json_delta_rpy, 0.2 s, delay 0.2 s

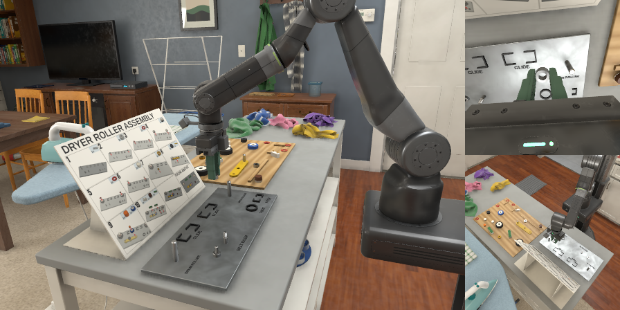R 581 115 108, -1 -1 -100, 0 -100 1, 21. Base. Camera 178 957 484, 36 -87 -33, -93 -37 -4

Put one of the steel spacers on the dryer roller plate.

{"arm": {"position": {"x": -6.0, "y": 54.9, "z": -0.1}, "grip": 0.00}}
